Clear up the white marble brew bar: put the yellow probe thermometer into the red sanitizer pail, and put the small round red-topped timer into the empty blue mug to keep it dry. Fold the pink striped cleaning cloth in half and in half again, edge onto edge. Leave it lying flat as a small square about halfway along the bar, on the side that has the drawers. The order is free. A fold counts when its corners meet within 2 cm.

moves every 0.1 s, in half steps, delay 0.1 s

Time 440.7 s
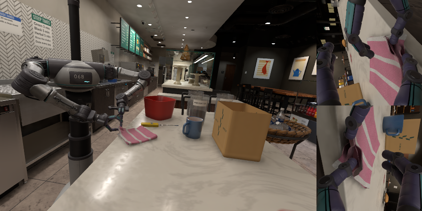C513 R457565416594531513530405504030t500479596i508520597m492520597e376519393 L458559423521538410492593537082t500547597i508454598m492454598e477511498

L505502524498488499500t500497499i500503499m500503499
R503502500i500499500m500499500e497508500 L511502523498488499500t500496500i500504500m500504500
R505504496t500501500e499512502 L513502519498488499500t500496500i500505500m500505500
R506504495t500504499i500497499m500497499e500510503 L513502519497488500500i500505500m500505500
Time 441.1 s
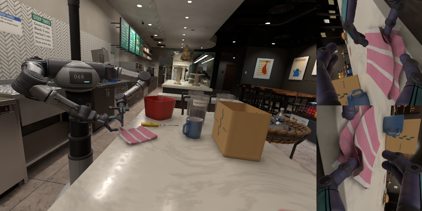C513 R458566416594531513530405504029t500479596i508520597m492520597e376520394 L460559428529536411490593535073t500542596i508459597m492458597e477513501

R508504496t500501500i500499500m500499500 L513500519499488502500t500497500i500505500m500505500
R507504498t500503500i500497500m500498500 L515500521500486500500i500505500m500505500
R507504498t500508498i500494499m500494499 L513500519498486499500t500496500i500505500m500505500
Rt500500501i500500501m500500501 L513500519498488499500i500505500m500505500
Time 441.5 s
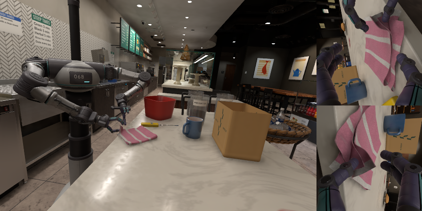C513 R460567415594531513530405504023t500483596i508517596m492517596e376521394 L463560432537535414486594533064t500539596i508465597m492464597e477513503

R501500498t500498500i500501500 L513500519498488499500t500496500i500505500m500505500
Rm500503501 L511500515498490499500m500504500
L509500511498492499500t500497500
Rt500499500i500501500 Lt500497500
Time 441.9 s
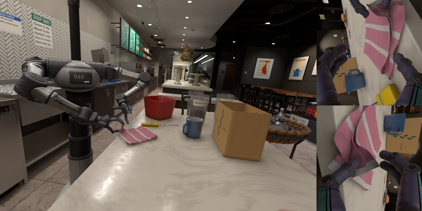C513 R460567415594531513530405504025t500482596i508518596m492518597e376522394 L465560435543534417485594530055t500535596i508469597m492469597e477514506

L500500503t500496500
Li500503500m500503500
Lt500489499i500509499m500509499
R500500500499500502500 Lt500499500i500500499m500501500
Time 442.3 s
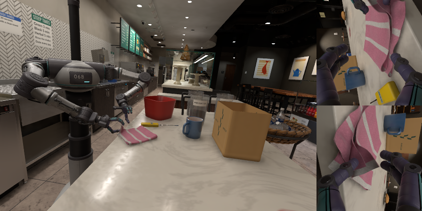C513 R460567415594531513530405504026t500481596i508518596m492518597e376522394 L465560436544534417485594530047t500530596i508472597m492472597e477514506

R502500501499500509500 Li500498500m500498500
R504500501498500516500 Lt500504500
R506500502497500525500
R506502502498500530500
